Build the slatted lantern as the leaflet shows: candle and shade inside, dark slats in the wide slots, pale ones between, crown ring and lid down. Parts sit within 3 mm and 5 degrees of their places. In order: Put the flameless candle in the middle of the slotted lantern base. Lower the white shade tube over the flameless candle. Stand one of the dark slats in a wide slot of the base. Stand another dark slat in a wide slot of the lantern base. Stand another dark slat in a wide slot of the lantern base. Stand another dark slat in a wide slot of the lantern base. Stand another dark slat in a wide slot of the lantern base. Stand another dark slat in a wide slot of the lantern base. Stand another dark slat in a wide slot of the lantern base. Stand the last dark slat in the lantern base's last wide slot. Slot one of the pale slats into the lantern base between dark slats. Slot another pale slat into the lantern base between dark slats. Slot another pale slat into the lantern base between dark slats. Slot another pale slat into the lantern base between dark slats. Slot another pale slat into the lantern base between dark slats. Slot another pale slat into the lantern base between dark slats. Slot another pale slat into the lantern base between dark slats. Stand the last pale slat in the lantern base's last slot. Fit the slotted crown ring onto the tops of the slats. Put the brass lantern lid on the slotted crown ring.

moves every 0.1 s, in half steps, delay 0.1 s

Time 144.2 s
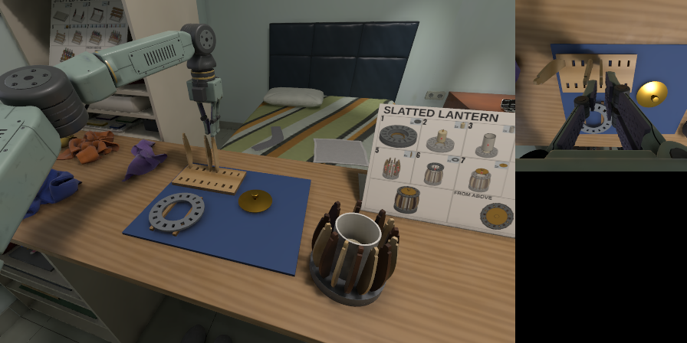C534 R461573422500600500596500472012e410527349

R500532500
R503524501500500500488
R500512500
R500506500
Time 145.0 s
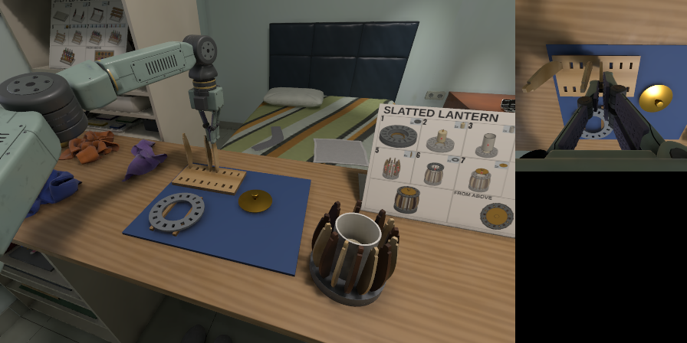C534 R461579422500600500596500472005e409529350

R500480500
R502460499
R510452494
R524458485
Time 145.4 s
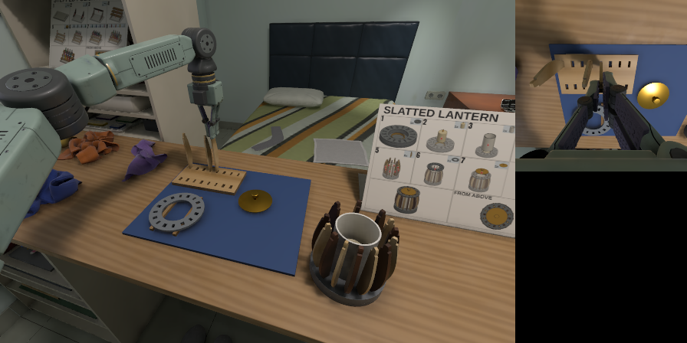C534 R461573422500600500596500472005e410528349

R550466467
R576470448500502500500
R595478436500508500500
R606486432500512500500
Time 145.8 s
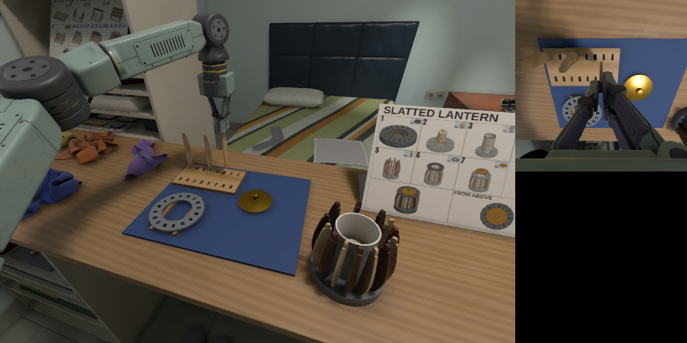C534 R473567414500600500596500471005e413523348

R609494430500514500500
R611498429500514500500
R609498430499514498500
R611500429499514498500
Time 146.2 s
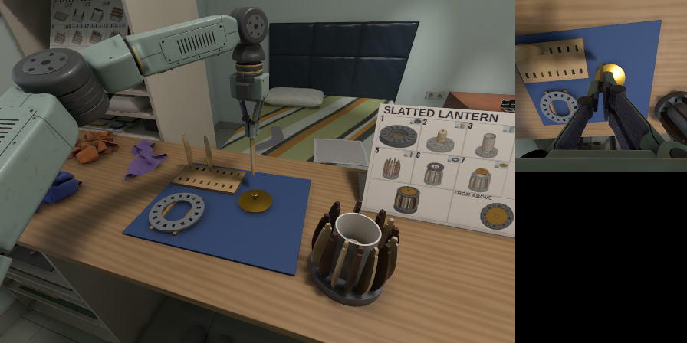C534 R496565399500600500592501462005e422521348

R611502429500516500500
R611502429500516500500
R610502427500514500500
R605504427499514498500
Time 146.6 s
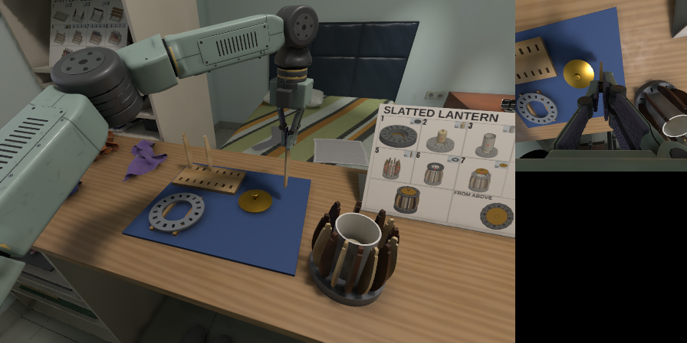C534 R520565384499600500588501452005e438521346

R607504426499516498500
R606504424502516499500
R601506420502514499500
R595506415502514499500
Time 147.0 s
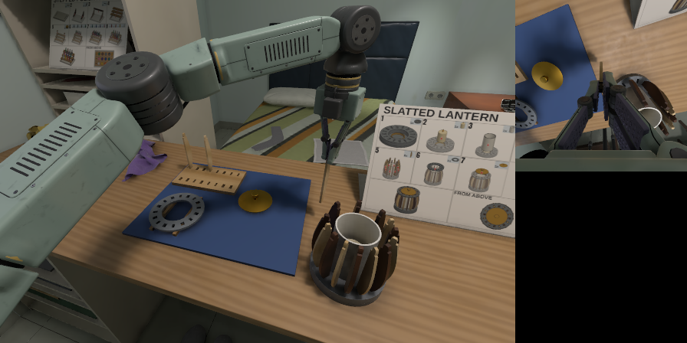C534 R545566366499600500581500441005e460523339

R581508414499512498500
R562510414499510498500
R533512421499508498500
R505514433
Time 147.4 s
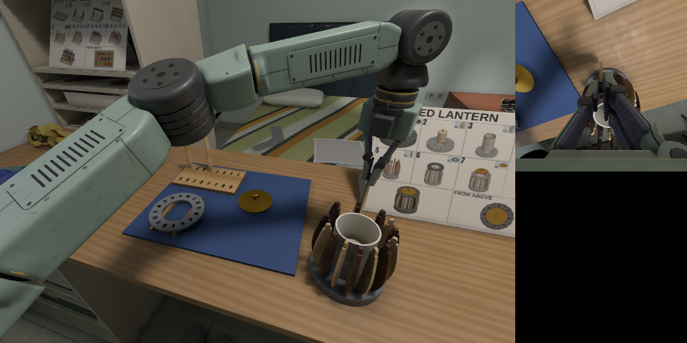C534 R558568350500600500577500436005e470524334

R488514451
R482514467
R486508485
R494504494
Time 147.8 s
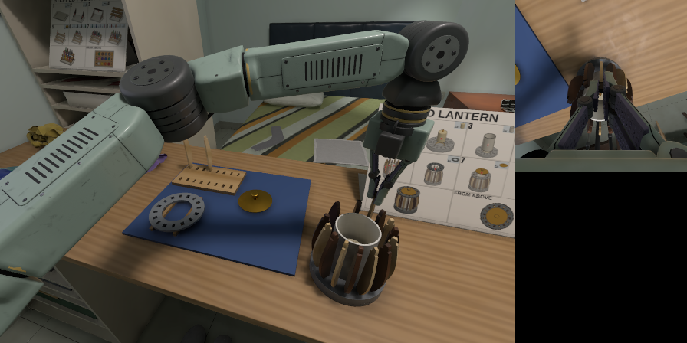C534 R556571340500600500576500435005e467523336

hold
hold
R499506503
R499514503
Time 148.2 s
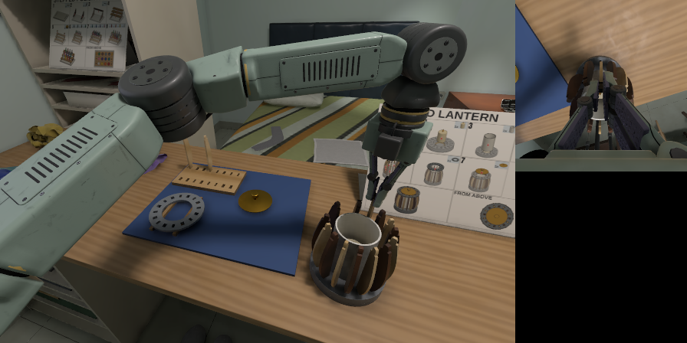C534 R555572340500600500576500435005e466523337

R498520501
R500520500
R500526500
R500534500
